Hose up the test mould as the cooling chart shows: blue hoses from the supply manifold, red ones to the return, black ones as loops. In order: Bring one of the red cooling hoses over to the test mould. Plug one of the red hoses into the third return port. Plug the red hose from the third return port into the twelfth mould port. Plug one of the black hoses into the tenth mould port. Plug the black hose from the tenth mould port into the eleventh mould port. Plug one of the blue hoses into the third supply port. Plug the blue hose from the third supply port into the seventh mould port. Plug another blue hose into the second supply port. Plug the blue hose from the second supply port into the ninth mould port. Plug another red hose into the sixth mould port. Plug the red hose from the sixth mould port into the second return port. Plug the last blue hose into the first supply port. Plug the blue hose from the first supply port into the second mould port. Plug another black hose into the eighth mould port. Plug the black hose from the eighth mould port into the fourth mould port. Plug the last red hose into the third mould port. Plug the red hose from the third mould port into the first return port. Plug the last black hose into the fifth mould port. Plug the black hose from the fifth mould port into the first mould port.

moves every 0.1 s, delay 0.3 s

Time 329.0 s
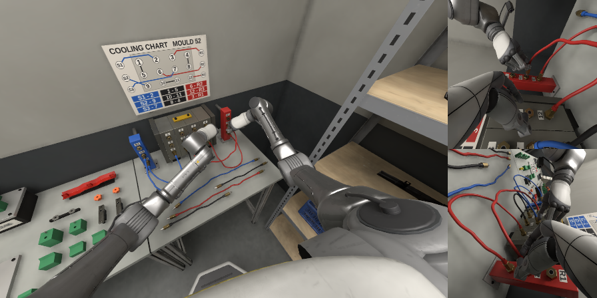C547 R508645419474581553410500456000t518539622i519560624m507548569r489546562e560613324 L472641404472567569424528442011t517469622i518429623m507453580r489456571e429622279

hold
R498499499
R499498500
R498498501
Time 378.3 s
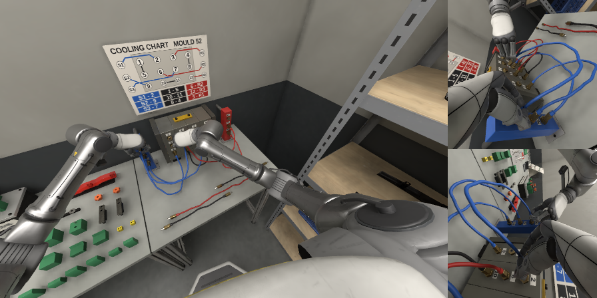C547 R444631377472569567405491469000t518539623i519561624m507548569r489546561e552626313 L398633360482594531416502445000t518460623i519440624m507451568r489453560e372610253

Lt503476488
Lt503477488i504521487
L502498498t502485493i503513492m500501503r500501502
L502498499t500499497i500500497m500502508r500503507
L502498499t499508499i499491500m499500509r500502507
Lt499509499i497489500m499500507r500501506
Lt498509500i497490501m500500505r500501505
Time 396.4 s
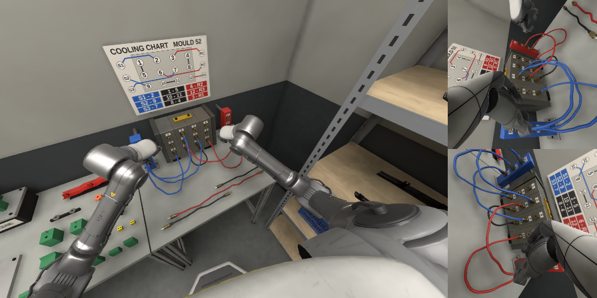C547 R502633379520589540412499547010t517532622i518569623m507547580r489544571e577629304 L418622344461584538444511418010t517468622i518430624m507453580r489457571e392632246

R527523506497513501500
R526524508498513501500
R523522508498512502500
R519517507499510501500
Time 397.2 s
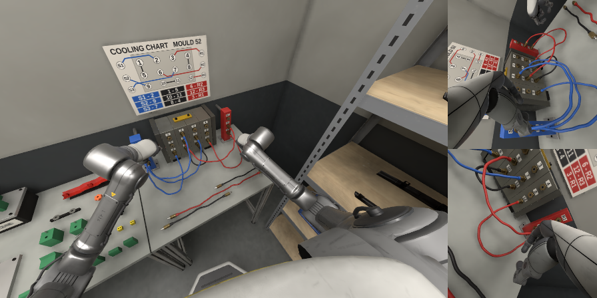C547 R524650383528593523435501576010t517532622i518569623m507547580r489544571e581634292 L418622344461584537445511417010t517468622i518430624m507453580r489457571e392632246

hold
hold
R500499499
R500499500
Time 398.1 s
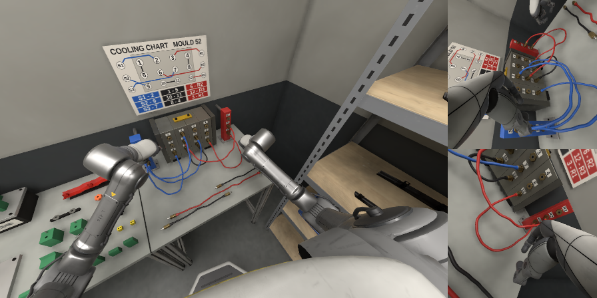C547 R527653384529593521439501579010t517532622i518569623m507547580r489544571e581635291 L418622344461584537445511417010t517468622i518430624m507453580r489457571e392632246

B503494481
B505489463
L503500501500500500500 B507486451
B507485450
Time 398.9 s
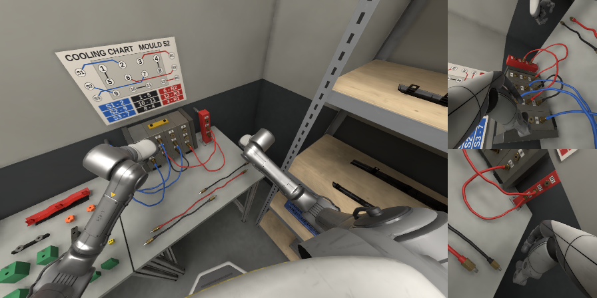C547 R527653384529593521439501579010t517532622i518569623m507547580r489544571e578635291 L418622344461584537445511418010t517468622i518430624m507453580r489457571e391632243

hold
hold
hold
hold
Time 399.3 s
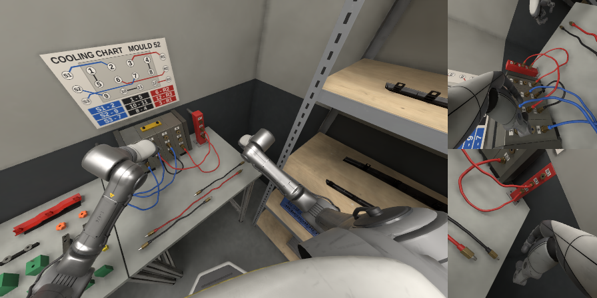C547 R527652384529593522439501579010t517532622i518569623m507547580r489544571e581635291 L418622344462584537445511417010t517468622i518430624m507453580r489457571e393632246

hold
hold
hold
hold
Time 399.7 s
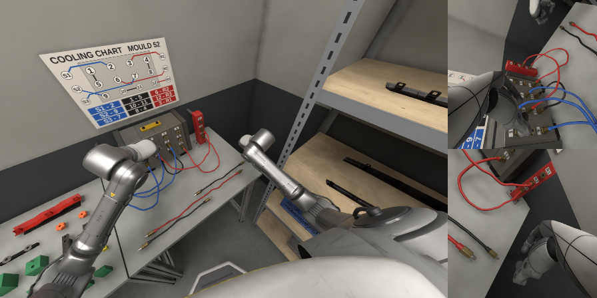C547 R527653384529593521439501579010t517532622i518569623m507547580r489544571e580635291 L418622344461584537445511418010t517468622i518430624m507453580r489457571e392632245

L501499499
L507501501499500498500
L519503503498500495500e502497510
L533506505495500492500e502493517
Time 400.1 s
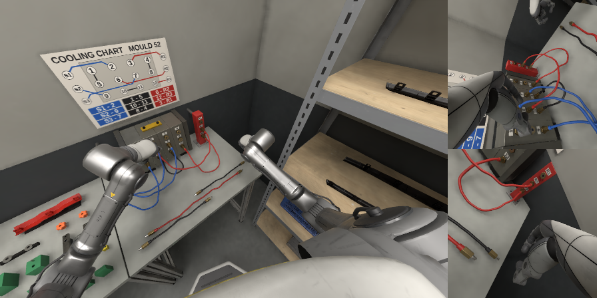C547 R527653384529593521439501579010t517532622i518569623m507547580r489544571e581635291 L418622344462584537445511418010t517468622i518430624m507453580r489457571e392632245

L546509505493500490500e503490523
L559512505490500488500e507488529
L569515501487499486500e509486534
L576517497484497486500e511482538
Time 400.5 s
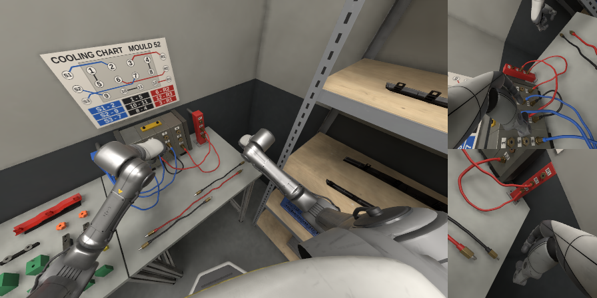C547 R527653385529593521439501579010t517532622i518569623m507547580r489544571e581635291 L428624346468589533446511417010t517468622i518430624m507453580r489457571e393631249

L578521491482494488500e513478541
L576525485481491491500e515474543
L569530479480488495500e516471543
L559534475480484499500e518468542
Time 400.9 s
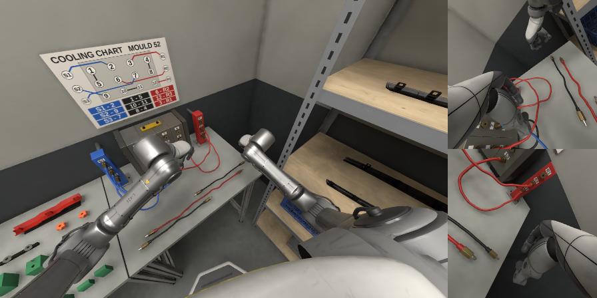C547 R527653384529593521439501579010t517532622i518569623m507547580r489544571e581635291 L457631345484598514450504413010t517468622i518430624m507453580r489457571e397625262

L546536474482480504500e519464541
L531538476486477508500e520463539
L514538481491474512500e520462535
L499536487496473514500e520461531
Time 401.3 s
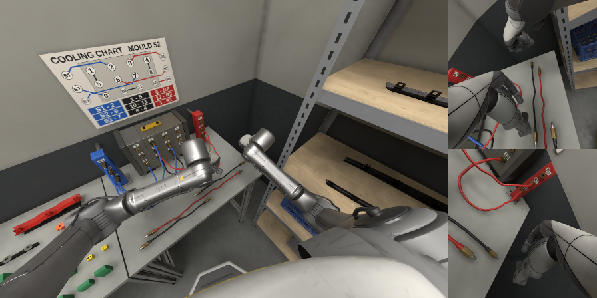C547 R527653384529593521439501579010t517532622i518569623m507547580r489544571e580635291 L484644336488598484468481407010t517468622i518430624m507453580r489457571e403614280

L486530494501472516500e520461528
L476525500506473516500e520463524
L470519506510475516500e519466520
L467512511512477515500e518469517
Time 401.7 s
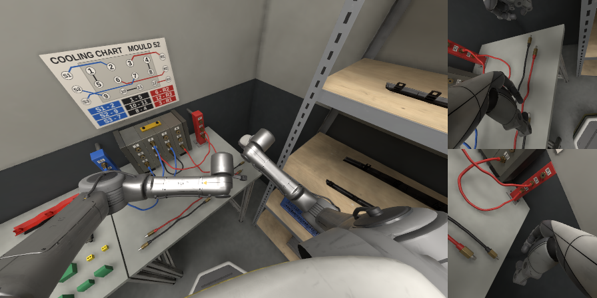C547 R527653384529593521439501579010t517532622i518569623m507547580r489544571e580635291 L489660329481593468508469405010t517468622i518430624m507453580r489457571e412599294

L468506513513480513500e516473514
L471501513512484511500e514478510
L476498511510488508500e511483507
L484498507508493506500
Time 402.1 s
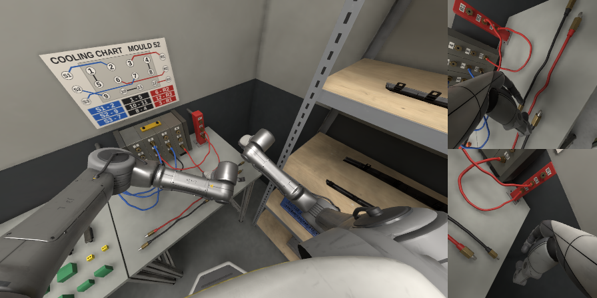C547 R527653384529593521439501579010t517532622i518569623m507547580r489544571e580635290 L476668333471591472546487412010t517468622i518430624m507453580r489457571e419584303

L492499503504497503500e505495502
hold
hold
hold
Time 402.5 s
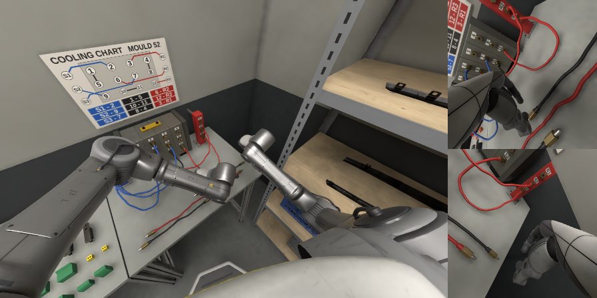C547 R527653384529593521439501579010t517532622i518569623m507547580r489544571e580635290 L467668338465591479559504419010t517468622i518430624m507453580r489457571e423578306

hold
L499501498501500500500i500501500
L499504498501499500500t500496499i501504498m500500499r500500499
L499508499t500499500i500502500m499500500r500499500
L500510499500499500500t500498499i500503499
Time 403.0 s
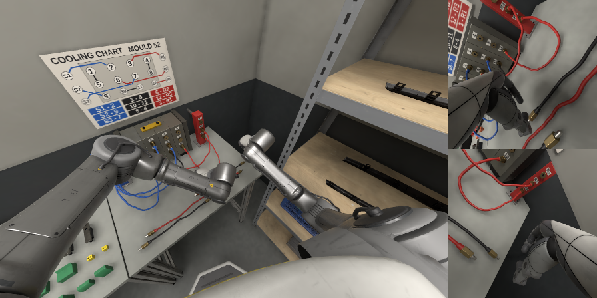C547 R527653384529593521439501579010t517532622i518569623m507547580r489544571e580635290 L467669338465591479559504420010t517468622i518430624m507453580r489457571e424577306

L500511499500499500500t500501501i500499501m500500501r500500501
L500511498500499500500
L500509498501499500500
L500508498501499500500
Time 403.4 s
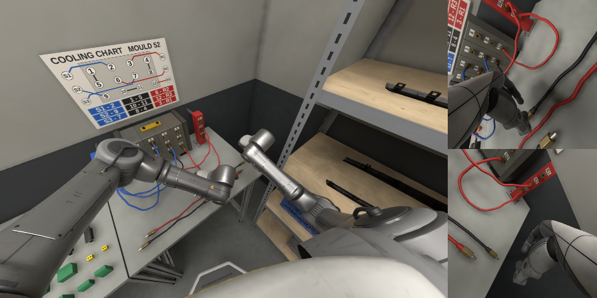C547 R527653384529593521439501579010t517532622i518569623m507547580r489544571e580635290 L467672338465591479560505420007t517466621i518433623m506453580r489456571e425579305

L499506499
L499504499500499500500
L499501499
hold
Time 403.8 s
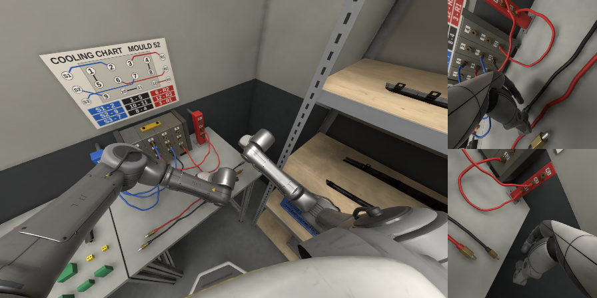C547 R527653384529593521439501579010t517532622i518569623m507547580r489544571e580635290 L467676338465591479561505421009t517467623i518431624m507453580r489457572e426583305

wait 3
L499501499
L499503499
L499504499
L499503499
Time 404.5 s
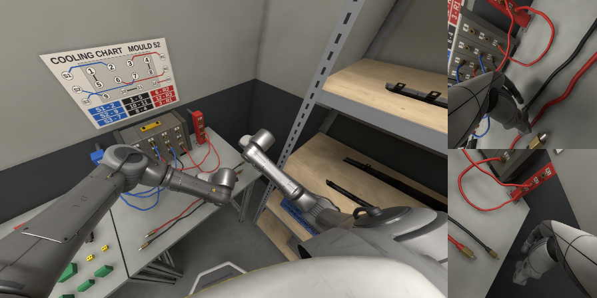C547 R527653384529593521439501579010t517532622i518569623m507547580r489544571e580635290 L467677338465591479562505422009t517467623i518431624m507453580r489457572e427584304

L499503498
L500502498
L500502499
L500501499
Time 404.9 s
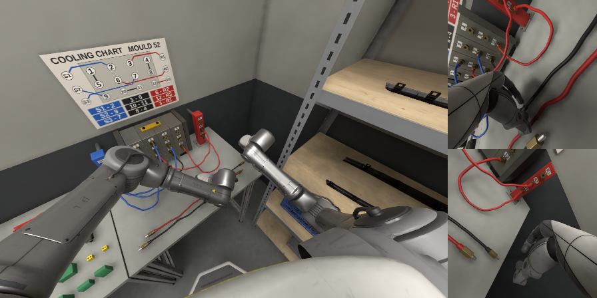C547 R527653384529593521439501579010t517532622i518569623m507547580r489544571e580635290 L467679338465591478562505422009t517467623i518431624m507453580r489457572e427585304

L499499499
L500499499
hold
Lt500499499
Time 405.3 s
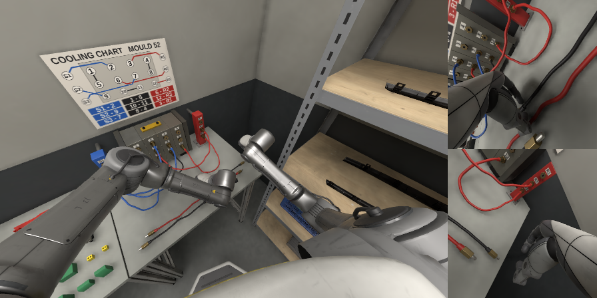C547 R527653384529593521439501579010t517532622i518569623m507547580r489544571e580635291 L467680339465591479562505422009t517467622i518431624m507453580r489457572e427585304

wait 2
Li500501500
Lt500496500i500504500
L499500498i500505500
Li500505500
Lt501496500i501505500
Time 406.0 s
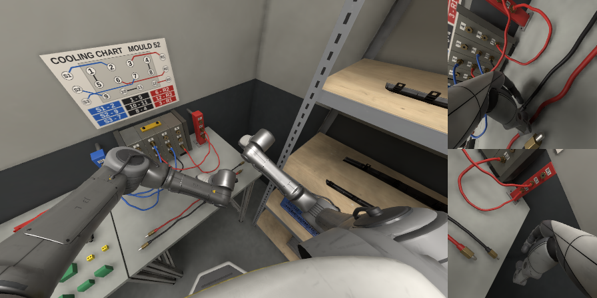C547 R527653384529593521439501579010t517532622i518569623m507547580r489544571e580635290 L467680338465591479562505422008t517467622i518431624m507453580r489457572e427585304

Lt501496500i501505500
Lt501496500i501505500
Lt500499500i500502499
Lt501495498i501506497m500500498r500500498
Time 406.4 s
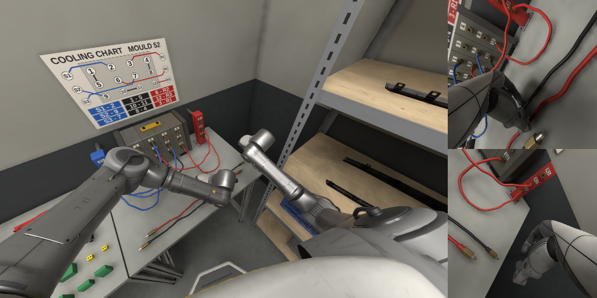C547 R527653384529593521439501579010t517532622i518569623m507547580r489544571e580635290 L467680338465591479562505422002t517463622i519437624m507453580r489457572e427585304

Lt501490497i502510495m500500496r500500497
Lt501488496i502512494r500500497
Lt501488496m500500496r500500497
Lt501489496i501510495m500500497r500500497
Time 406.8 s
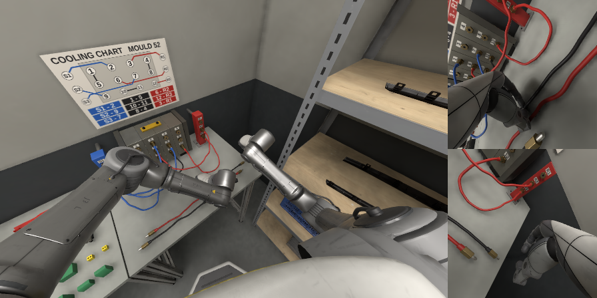C547 R527653384529593521439501579010t517532622i518569623m507547580r489544571e580635290 L467679338465591479562505422000t518462622i519439624m507453580r489457571e427585304

Lt501489496m500500497r500500497
Lt501489496m500500497r500500497
hold
Lt501489496m500500497r500499497
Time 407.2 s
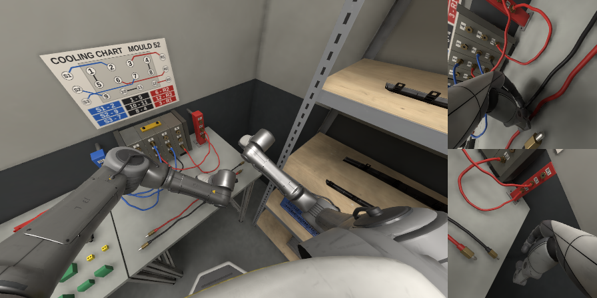C547 R527653384529593521439501579010t517532622i518569623m507547580r489544571e580635291 L467680338465591479562505422000t518462622i519440623m507453575r489457567e427585304

hold
Lt501489496m500499497r500499497
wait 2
Rt500501500 L495498497t501489496m500499499r499498499
Rt500504499i500497499m500500499r500500499 L491496494500500499500
Rt500501500i500499500m499500500r500500501 L486495490
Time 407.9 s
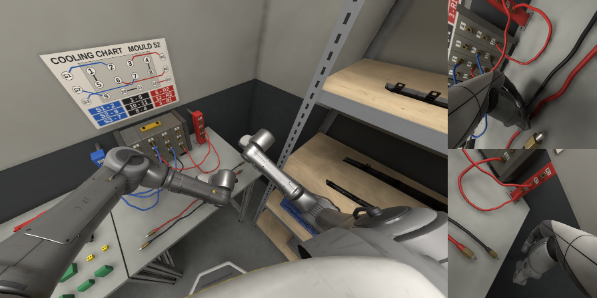C547 R527653384529593521439501579010t517532622i518569623m507547580r489544571e580635290 L467680338465591479562505422000t518462622i519440623m507452569r489455561e427585304

Rr500500501 L484494488t501492498i502507497
L483495487t501495498i501504498
L484496487499501500500r500500501
L484497486i500505498m500500501
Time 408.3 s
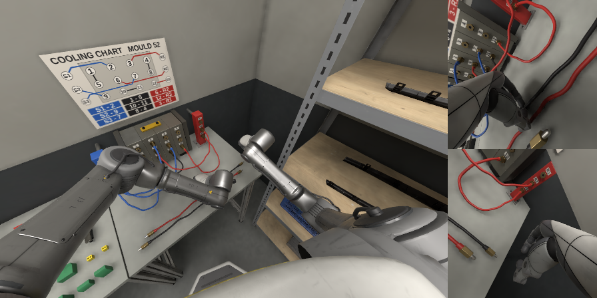C547 R527653384529593521439501579007t517534622i518568623m507547580r489544571e580635290 L464678336466592479562505422000t518461622i519440623m507451568r489453560e423584303

L484498486500501500500e484495498
L483499486500501500500
R499499498 L482499487500502500500
R495500496 L484499488500503500500
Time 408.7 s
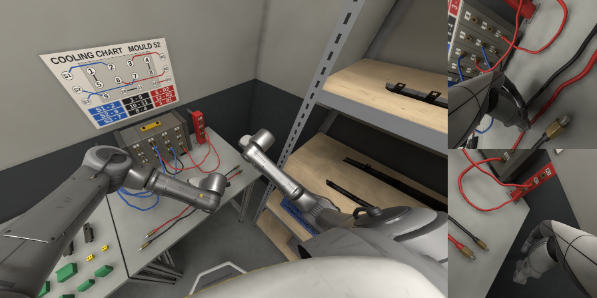C547 R527653384529593521439501579008t517534622i518568623m506547580r489544572e580635290 L458677331466592478561504421000t518462622i519440624m507451568r488453561e415583302

R491501493501500499500 L486498491500504500500
R487503490502500498500 L490498496499507500500
R484505487502500498500 L494497500499510500500
R482506487502500498500 L496497502499511500500e496488502
